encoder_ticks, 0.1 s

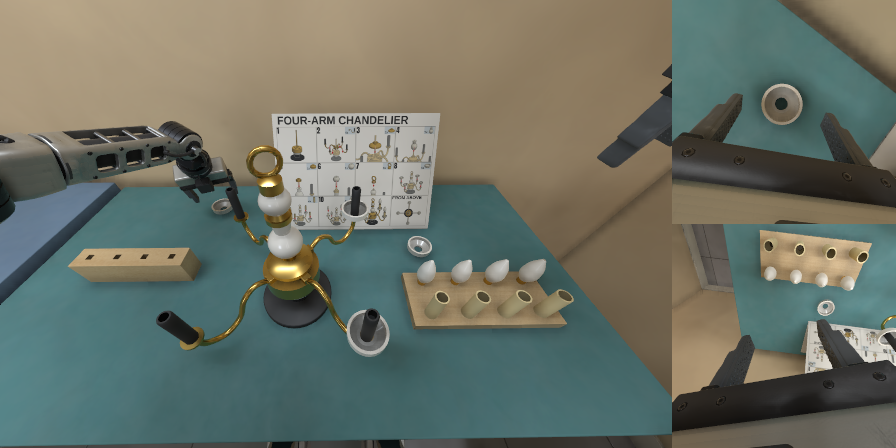R joints 151 71 -117 112 -73 106 19, 363 -352 359, 20 -8 -98, -32 94 -14, 76. L joints 89 38 -109 60 -98 57 -130, 636 345 72, 36 14 -92, 37 -93 0, 95. Torso joints 362. Base. Head 0 46. Camera 121 0 476, 70 0 -72, 0 -100 0
3762,2859,712,3324,1221,3249,2262,76,3065,2484,805,2730,931,2694,567,95,362,0,0,2048,2047,2569

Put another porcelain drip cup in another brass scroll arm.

3761,2857,711,3324,1221,3249,2264,76,3059,2479,805,2721,932,2689,565,95,362,0,0,2048,2048,2567
